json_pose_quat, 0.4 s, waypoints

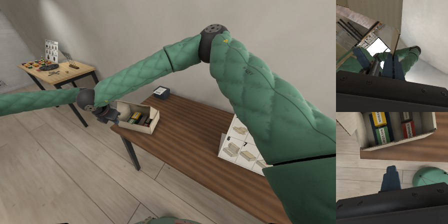R 574 291 174, 33 -10 -94, -28 -96 0, 0. L 694 344 237, -28 -96 0, 57 -17 81, 2. Base. Head 0 41. Camera 147 8 629, 75 0 -67, 0 -100 1
{"right": {"position": [0.574, 0.291, 0.174], "rotation": [0.024, 0.975, -0.140, 0.173], "gripper": 0.000}, "left": {"position": [0.694, 0.344, 0.237], "rotation": [0.633, 0.697, 0.122, -0.314], "gripper": 0.002}, "base": [0.000, 0.000, 0.000], "head": [0.000, 0.721]}

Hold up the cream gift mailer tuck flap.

{"right": {"position": [0.574, 0.291, 0.173]}, "left": {"position": [0.695, 0.343, 0.238], "rotation": [0.630, 0.694, 0.132, -0.324], "gripper": 0.003}}
